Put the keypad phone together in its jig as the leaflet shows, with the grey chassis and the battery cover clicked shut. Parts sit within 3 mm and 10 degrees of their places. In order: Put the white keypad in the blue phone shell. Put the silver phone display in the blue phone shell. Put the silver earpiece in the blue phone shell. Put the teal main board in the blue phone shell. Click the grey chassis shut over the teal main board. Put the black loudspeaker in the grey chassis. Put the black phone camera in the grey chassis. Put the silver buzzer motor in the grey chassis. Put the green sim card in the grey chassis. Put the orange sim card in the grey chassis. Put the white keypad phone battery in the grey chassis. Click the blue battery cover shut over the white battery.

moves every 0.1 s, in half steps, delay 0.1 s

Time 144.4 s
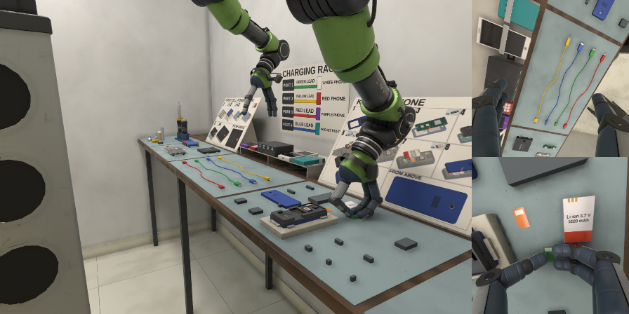C512 R566569404495600499595505530006t500488629i512511631m488511631e535459367 L522514512493600493426490433126t500575645i512426647m488426647e483421474

R495480496
R497470497
R497462497501498498500
R495454496501496496500
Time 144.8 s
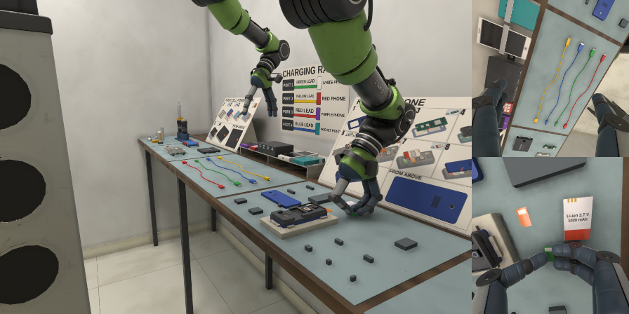C512 R566566404495600498595505530006t500488629i512511631m488511631e531461364 L522514512493600493426490433126t500575645i512426647m488426647e483421474

R488456492501494496500
R480460490501494496500
R468470489501494496500
R460480488501492496500
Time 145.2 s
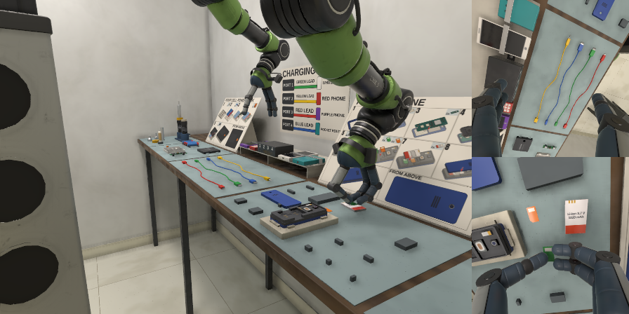C512 R564559403497600499594503533006t500488629i512511631m488511631e524466358 L522514512493600493426490433126t500575645i512426647m488426647e483421474

R453490489501492496500
R451494488501494496500
R450498486501494496500
R450500486501494498500
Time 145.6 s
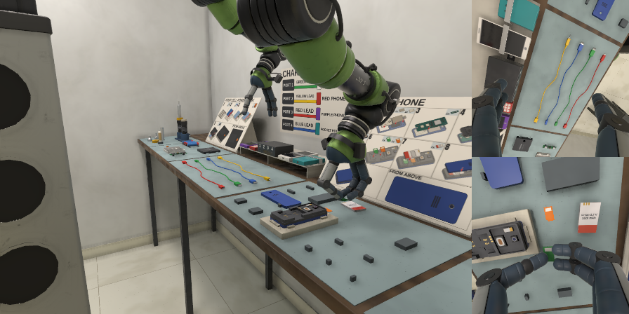C512 R558557401499600500593501537006t500488629i512511631m488511631e516469352 L522514512493600493426490433126t500575645i512426647m488426647e483421474

R450502486
R450502486500494500500
R450502486
R451502484502494501500
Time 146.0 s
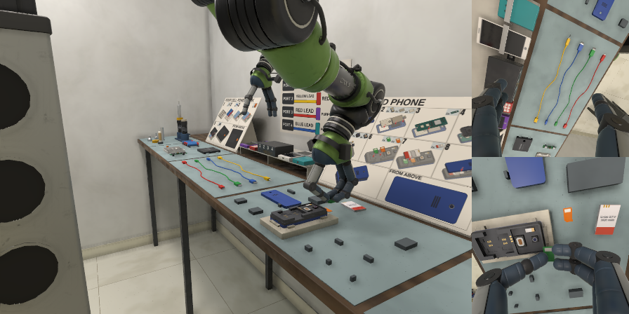C512 R550557399500600500592500540006t500488629i512511631m488511631e509472348 L522514512493600493426490433126t500575645i512426647m488426647e483421474

R451502484
R452500486502496501500
R452502486500496500500
R453502484499496502500
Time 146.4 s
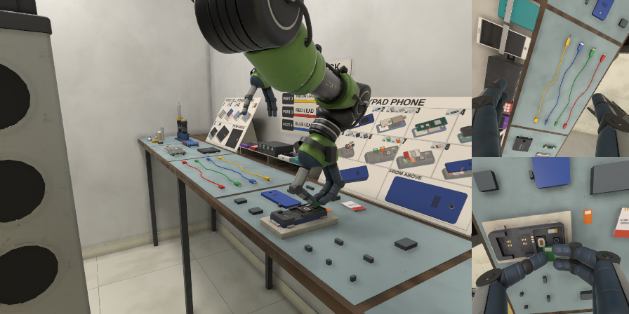C512 R542557397500600500591500542006t500488629i512511631m488511631e504473343 L522514512493600493426490433126t500575645i512426647m488426647e483421474

R453502484499496502500
R451502482499496504500
R453502484499498504500
R456504485498498506500
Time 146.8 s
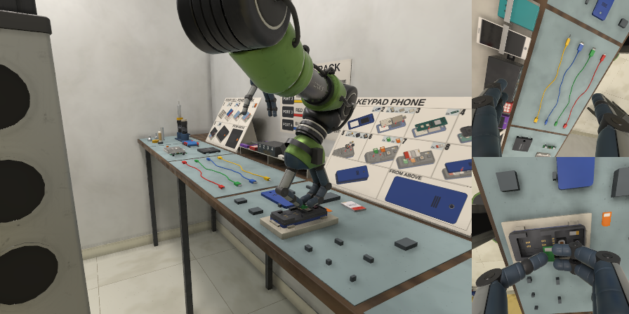C512 R534558395499600500590501544006t500488629i512511631m488511631e499473338 L522514512493600493426490433126t500575645i512426647m488426647e483421474

R463506489498500506500
R472508490496500507500
R481510493496500507500
R490510497
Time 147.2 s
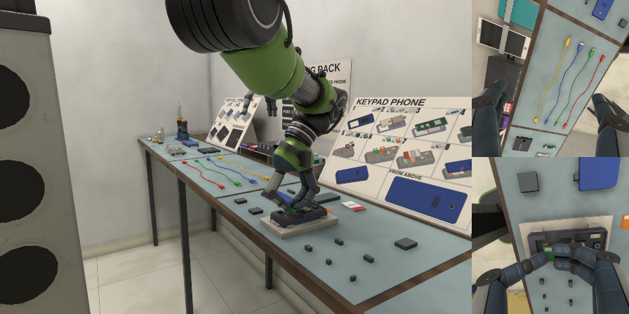C512 R527559393496600498589504545006t500488629i512511631m488511631e497474336 L522514512493600493426490433126t500575645i512426647m488426647e483421474

R496506499499500504500
hold
hold
hold
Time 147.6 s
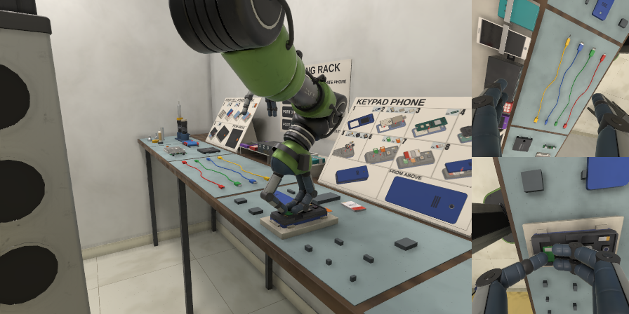C512 R526560392494600497589507545006t500488629i512511631m488511631e498473337 L522514512493600493426490433126t500575645i512426647m488426647e483421474

hold
hold
R500500500
hold
hold
R501500498
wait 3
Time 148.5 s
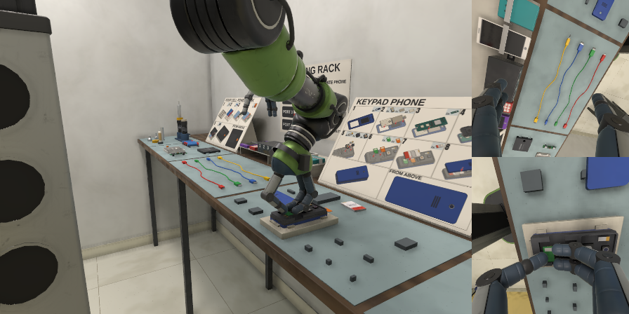C512 R527561392493600497589507545006t500488629i512511631m488511631e498473337 L522514512493600493426490433126t500575645i512426647m488426647e483421474

R498500499
hold
R500502500
R500502500500498500500
R500502500
R498502501
hold
